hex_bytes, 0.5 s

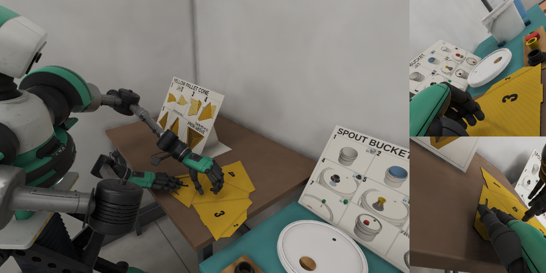R -210 608 703, 23 97 5, 95 -24 19, 31, tips 56 104 74, 27 145 96, 5 155 100, -18 145 97, -40 122 85. L -3 537 638, 33 93 -18, -81 37 45, 44, tips 20 -10 125, 21 -69 125, 4 -70 125, -12 -70 122, -28 -72 109. Base. Camera 1392, -2 46 89, 100 4 0

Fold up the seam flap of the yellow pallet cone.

7F885C8788137EA806D788008008007FD7C383E7FB7E980D800800800800800800A0F5568EB42784E952AFF7A971B7F48008008008008008008008008008008008007FB7FE7FF
